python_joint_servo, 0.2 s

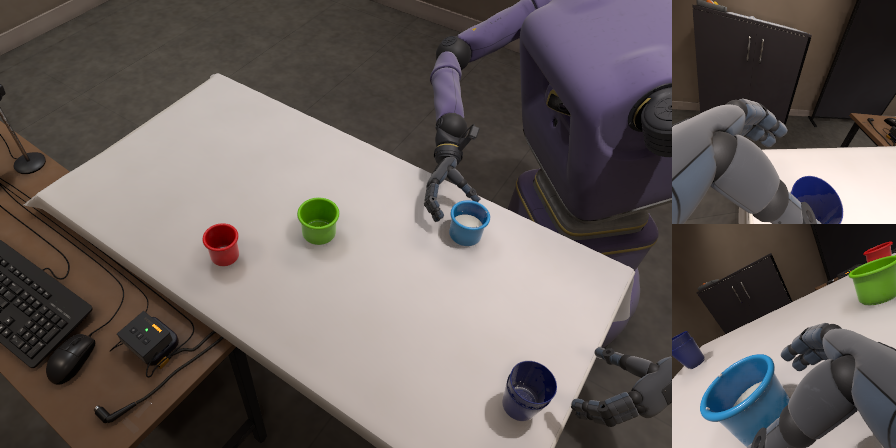R joints 84 1 -85 80 -135 21 -82, 542 238 52, -31 85 -42, 94 33 -1, 83, tips 17 -11 104, 26 92 107, 7 92 107. L joints 78 103 -64 69 137 -42 18, 501 721 186, 60 -52 -61, -65 -76 2, 83, tips 16 11 104, 26 -92 107, 7 -92 107. Torso joints 155. Camera 935 1015 967, -10 -64 -76, -99 16 0
right.servo_j([1.461, 0.013, -1.491, 1.393, -2.357, 0.372, -1.428])
right.gripper.move(0.083)
right.move_thumb(0.017, -0.011, 0.104)
right.move_index(0.026, 0.092, 0.107)
right.move_middle(0.007, 0.092, 0.107)
left.servo_j([1.356, 1.802, -1.109, 1.210, 2.393, -0.724, 0.307])
left.gripper.move(0.083)
left.move_thumb(0.016, 0.011, 0.104)
left.move_index(0.026, -0.092, 0.107)
left.move_middle(0.007, -0.092, 0.107)
torso.move(0.155)

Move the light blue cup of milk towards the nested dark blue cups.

right.servo_j([1.544, 0.096, -1.500, 1.473, -2.255, 0.380, -1.441])
right.move_thumb(0.017, -0.012, 0.104)
left.move_thumb(0.016, 0.012, 0.104)
left.move_middle(0.007, -0.092, 0.106)
